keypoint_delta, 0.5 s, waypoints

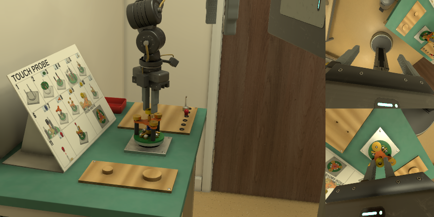R -25 472 1299, 1 100 0, 75 -1 -67, 23. L 114 140 875, 0 100 0, -18 0 98, 110. Camera 592, 1 34 94, 100 -3 0

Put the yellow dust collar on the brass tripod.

R501514499502500498496500504 L500500500
